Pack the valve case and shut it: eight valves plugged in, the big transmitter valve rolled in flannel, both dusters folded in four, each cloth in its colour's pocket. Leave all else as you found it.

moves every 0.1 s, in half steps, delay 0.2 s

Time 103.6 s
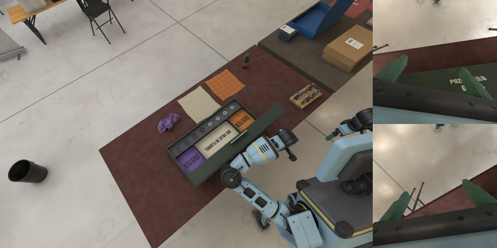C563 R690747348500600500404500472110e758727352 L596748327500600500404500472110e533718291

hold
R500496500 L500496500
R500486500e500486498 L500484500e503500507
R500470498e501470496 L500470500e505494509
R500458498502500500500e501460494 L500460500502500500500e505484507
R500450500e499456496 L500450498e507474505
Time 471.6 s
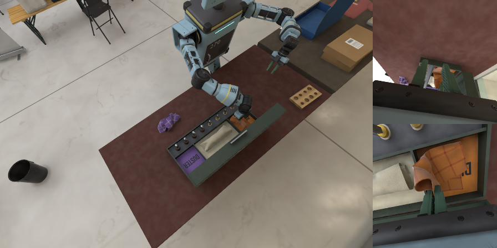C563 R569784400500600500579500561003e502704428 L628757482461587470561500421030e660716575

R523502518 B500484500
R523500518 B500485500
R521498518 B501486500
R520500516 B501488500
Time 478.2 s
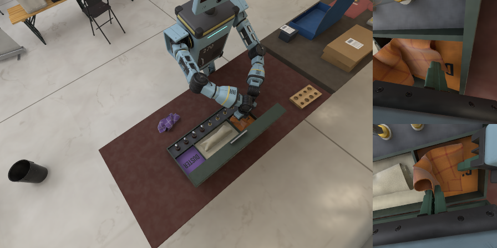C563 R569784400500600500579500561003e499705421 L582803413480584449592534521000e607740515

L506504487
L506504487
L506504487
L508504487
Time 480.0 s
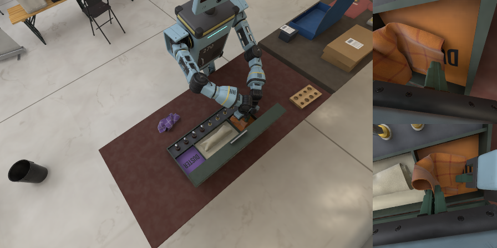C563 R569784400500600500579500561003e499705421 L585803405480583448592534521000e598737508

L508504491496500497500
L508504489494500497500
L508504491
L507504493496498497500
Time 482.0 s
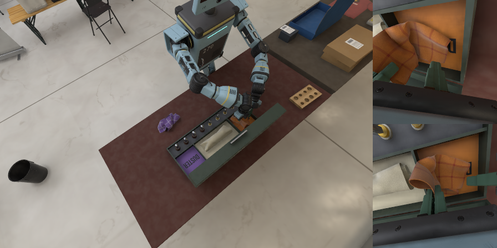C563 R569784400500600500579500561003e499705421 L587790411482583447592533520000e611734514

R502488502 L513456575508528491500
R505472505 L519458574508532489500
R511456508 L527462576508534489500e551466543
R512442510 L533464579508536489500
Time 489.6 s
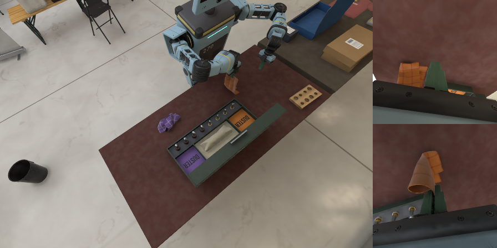C563 R562764481516598512578480560003e503683424 L618768501480597484561500421000e649712584

R475526479508500491500e449524479
R475528481508500491500
R477526482508500491500
R477528482508500491500
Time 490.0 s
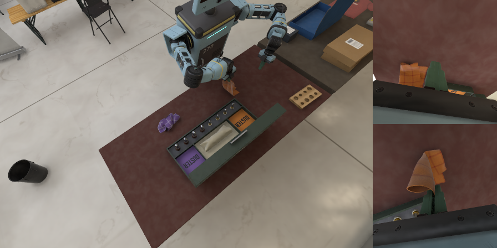C563 R557769477523596518576471558003e492688419 L618768501480597484561500421000e649712584

R476526484508500489500
R476526484506500489500
R476528484506500491500
R474528483508500491500
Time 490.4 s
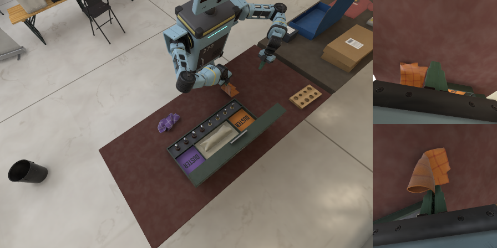C563 R552775473530592523573462556003e481694416 L618768501480597484561500421000e649712584

R475528481508500491500
R477526482508500491500 L498500500
R477526482508500491500 L491504494
R475526481508500491500e453512502 L482506489502500498500
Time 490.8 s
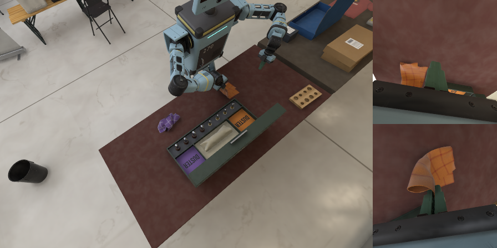C563 R546781469536589528570454554003e469700415 L618768501480597484561500421000e649712584

R475526479506502491500e455510504 L470510485503500496500
R476524477506502489500e452512506 L461514481503500494500
R475524479508500489500e450520509 L457514480503500494500
R473526481508500491500e447526511 L455516480503500496500
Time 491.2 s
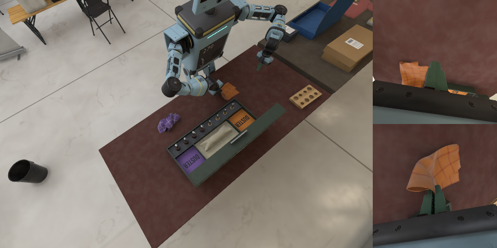C563 R541787465542585532567447551003e459703415 L613770498482597485562500421000e649714580

R473522479506500491500e451520512 L455516480502500498500
R471524479505500493500e455520512 L454518482502500498500
R473522479505500493500e455518514 L456518482
R473520479505500493500e459516515 L454518482500500498500
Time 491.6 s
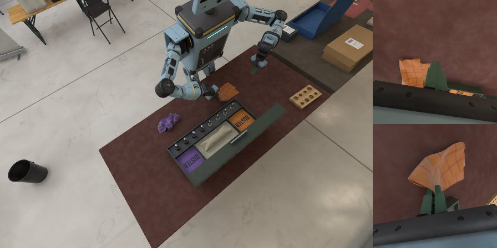C563 R535792460548580536563440549003e448708417 L603773494484598488562500421000e648717570

R471520479505500493500 L454520482502500498500
R471522479508500491500 L454520484
R471520479506500491500 L456518486500500498500
R473520481505500493500 L457520488e485512461
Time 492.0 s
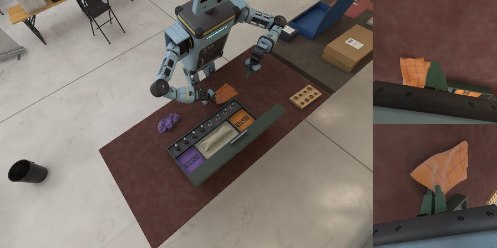C563 R529797456552576540560435546003e439711420 L593777490485598489561500421000e646721561

R478518484505500495500 L465518490
R484512487503500494500 L475512492500500500500
R491506494
L496502499
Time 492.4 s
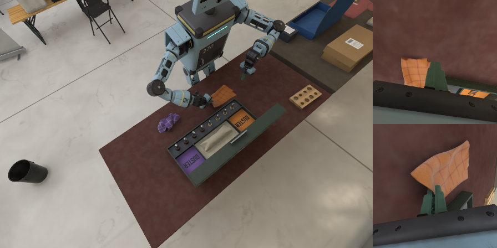C563 R524801451556571543556429543003e431715425 L584782487486598489561500421000e643725552

hold
hold
hold
R500500500
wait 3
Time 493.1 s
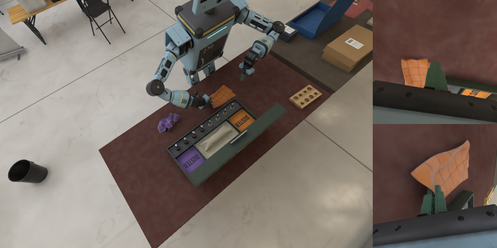C563 R523801451556571543556429543003e431716425 L584782487486598489561500421000e642725551

L490508496502500498500
L477518492505500497500
L463530490505500493500
L453536488506500491500
L451540487506500491500
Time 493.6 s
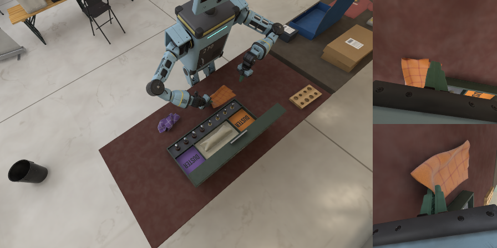C563 R523801451556571543556429543003e431716425 L581784486488599491561500421000e641726548

L453542490508500489500
L457546490508500487500
L461546491508500487500
L470538495505500493500
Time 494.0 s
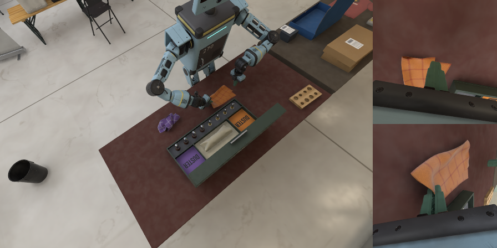C563 R523801451556571543556429543003e431716425 L570793484496600497561500421000e633732536

L480530497
L486528498
L486528498
L492524497
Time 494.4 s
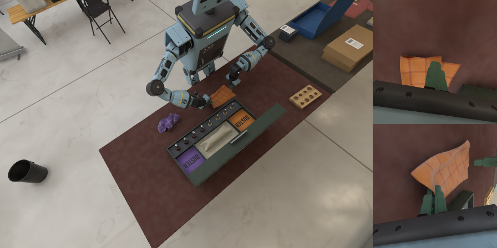C563 R523801451556571543556429543003e431716425 L565801482500600500561500421000e625737530

L498518500
L500514500
L500514500
L500510498
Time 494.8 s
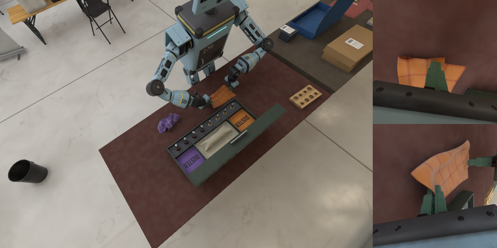C563 R523801451556571543556429543003e431716425 L563806482500600500561500421000e623740529

L503506496
L505506493
L506506487
L509506483
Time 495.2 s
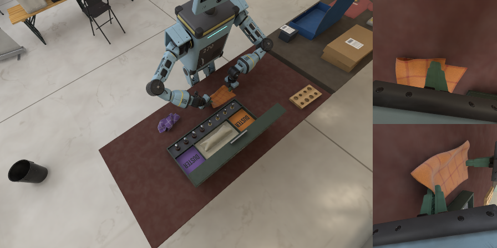C563 R523801451556571543556429543003e431716425 L563807482500600500561500421000e623740529

L511506484
L511506484
L509506483
L509506483e497492491
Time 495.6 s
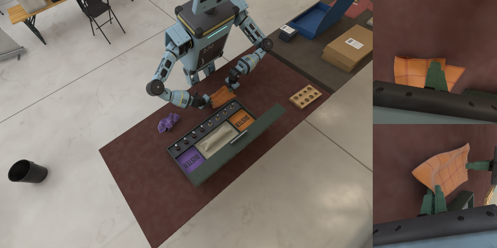C563 R523801451556571543556429543003e431716425 L565807479500600500561500421000e623740528

L509506485
L508506487
L508506491
L507506493
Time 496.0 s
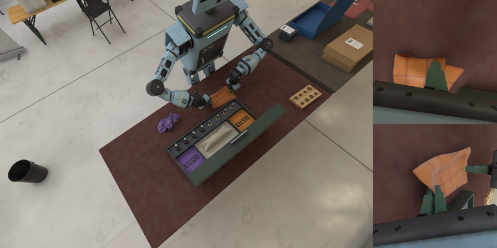C563 R523801451556571543556429543003e431716425 L566807476499600500561500421000e622739527

hold
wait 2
L505504497500500498500
L505500497
L505496497
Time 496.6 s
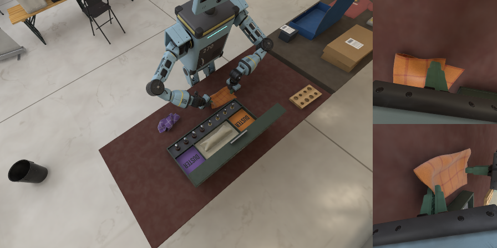C563 R523801451556571543556429543003e431716425 L566807476499600500561500421000e622738527

L505492495500500500517
L506492491500508500500
L508492487500518500532
L509496483502520500500
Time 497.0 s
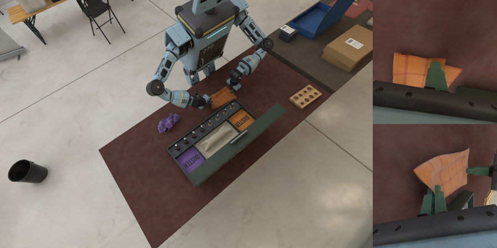C563 R523801451556571543556429543003e431716425 L567806475500600500561500421000e622738527

L509498481502518500527
L509498481502522502500
L509500485502522502500
L504508490500514500500
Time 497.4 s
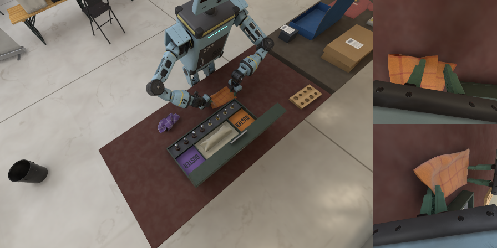C563 R523801451556571543556429543003e431716425 L569805472500600501550501413046e622736525

L500514498
L500514500
L500512500
L500508500
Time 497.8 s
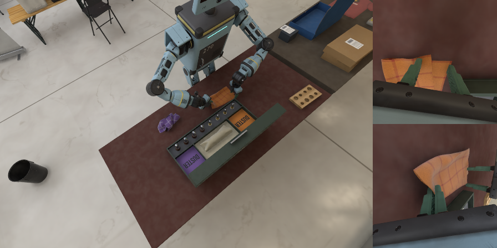C563 R523801451556571543556429543003e431716425 L570807470499600502540502408053e621735524

L500510500
hold
L500510500500500500496
hold
L500510498500500500495
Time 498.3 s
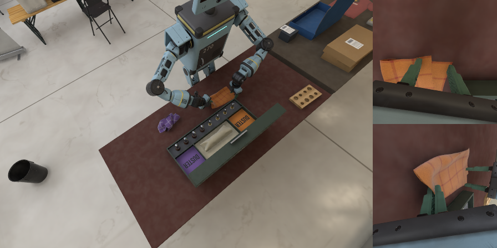C563 R523801451556571543556429543003e431716425 L570807470499600502540502409053e621736524

hold
L502510498502500500495
hold
L502510498500500500496
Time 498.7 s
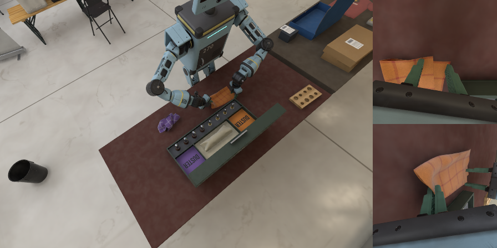C563 R523801451556571543556429543003e431716425 L570807469499600502540502408045e621736524

hold
L502510498500500500496
hold
L502510498502500498495
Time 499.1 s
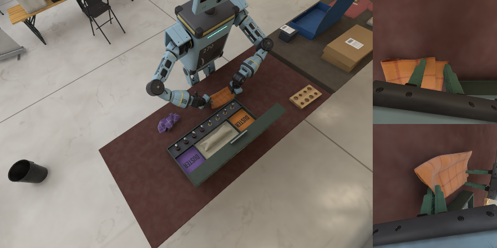C563 R523801451556571543556429543003e431716425 L570807469499600502540502408034e621736524

L503510496
L503510496502500500495
hold
L502510498502498500496
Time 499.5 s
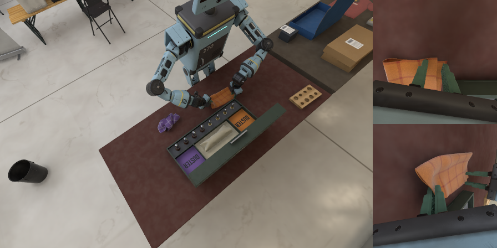C563 R523801451556571543556429543003e431716425 L570807468499600503540503408029e620735523

hold
L502510498502500500495
hold
L502510500502500500500
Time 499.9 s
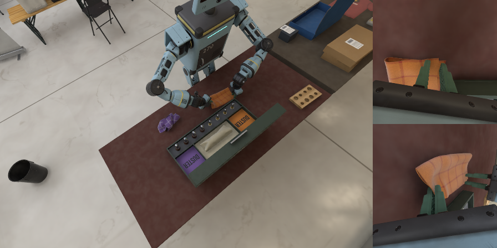C563 R523801451556571543556429543003e431716425 L570807468498600504540504409021e620735523

hold
L502510500502500500500
hold
hold
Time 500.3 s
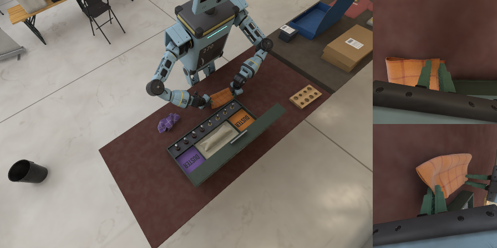C563 R523801451556571543556429543003e431716425 L570807467498600504540505408016e620735522

hold
L502506500
L502502500
L502494500
L502480502
L503464507
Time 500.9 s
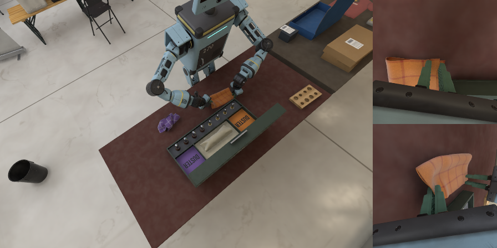C563 R523801451556571543556429543003e431716425 L570807467498600505540505408016e620735522

L506454511
L510450514
L513446519497496504500e533470518
R500500500500498502500 L520442526495492507500
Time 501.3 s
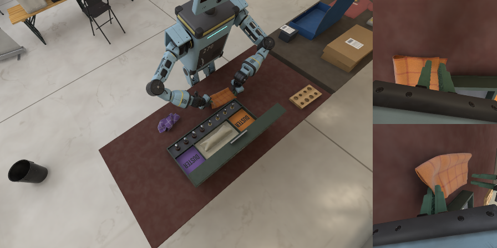C563 R523801451557571543556429543003e431716425 L571800469498600505540505408016e623732523

R500496500497498506500 L534440536492488511500
R502492502494500509500 L547440545490486510500
R502486502489500516500e514482490 L556444552490484510500
R502484502484500522500 L559450555492486511500
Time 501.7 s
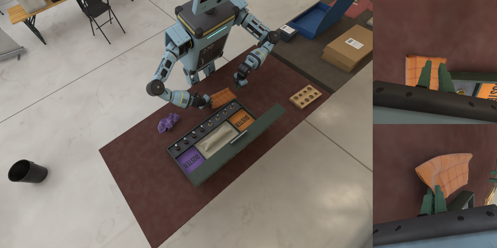C563 R523801451555572542557431544003e431715425 L576788474493600500545503411016e632726531

R502484500482500523500 L563456556492488511500
R504484501482500523500 L565460556492488511500
R506486503484500524500 L565468558492486513500
R508486503484500524500 L569474559490486512500
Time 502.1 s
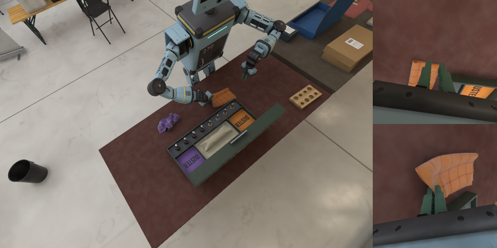C563 R524797451544583534566444551003e435710422 L589776486486599492554500416016e644721552

R506488503482500523500 L571482561490492512500
R508488503482500523500 L569490561489498514500
R508490503484500524500 L569494561489500516500
R509490506482500523500 L570494563489500516500
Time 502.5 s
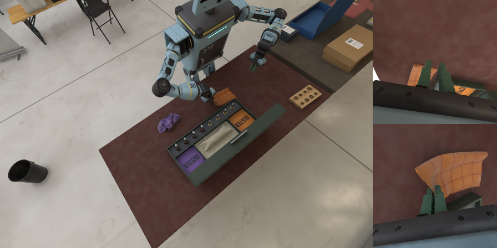C563 R525794452529593522574464557003e444708419 L604770499478596483561500421016e649716578

R511490506482500523500 L570494563487500516500
R513490508482500523500e585484490 L567496560487500516500
R515492509484500524500 L556498548492500513500
R517492509484500524500 L541498534494500509500
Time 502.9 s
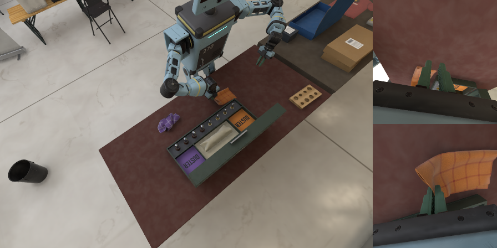C563 R527792453512599509578485560003e458706416 L618769513467591474561500421016e645710603

R519494509482500523500 L521498518
R516494511482500523500
R516496511484500524500 L500500500500500500500
R518498511484500522500
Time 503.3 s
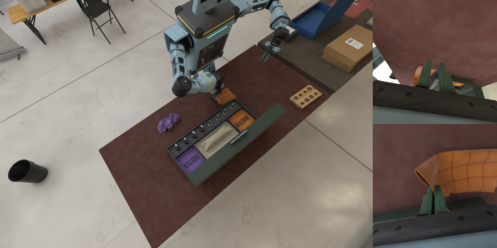C563 R530790455495600496579506561003e477703415 L627768521461587469561500421016e641706613

R522500514484500520500
R522500514486500520500
R522502514487500518500
R522502514487500516500
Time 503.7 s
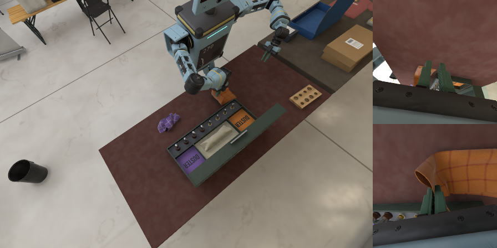C563 R535790458479597484577526559003e495703420 L628768521461587469561500421016e641705613

R522504514487500516500
R522504514489500516500
R522506514489500514500
R522508514489500514500
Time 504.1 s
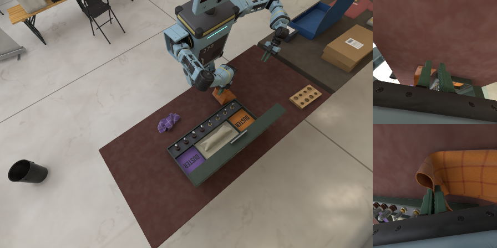C563 R539790461467591475572541555003e509705426 L627768521461587469561500421016e641706613

R516506511490500510500
R513504508493498507500
hold
R502502500500500502500
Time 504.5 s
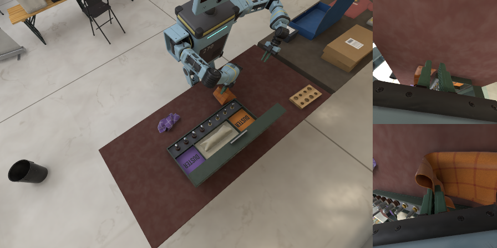C563 R544791464458585468568553552003e519708433 L628768521461587469561500421016e641706613

hold
hold
hold
hold
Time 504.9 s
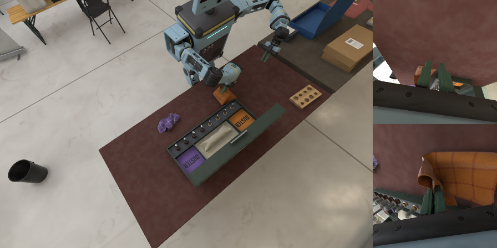C563 R545792464457584467566555551003e520708435 L627768521461587469561500421016e641706613

R504500503500500502500
R507502505497500504500
R513504508495500505500
R516506511495500507500
R518506511495500507500
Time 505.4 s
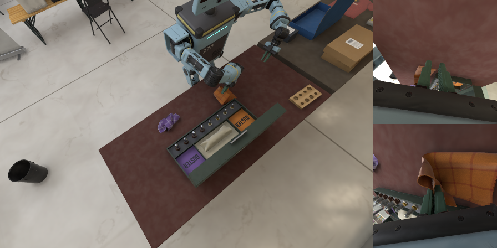C563 R546792465455583466566556551003e522709436 L627768521461587469561500421016e641706613

R518506511495500505500
R518508511495500505500
R518508511495500507500
R518508511495500507500
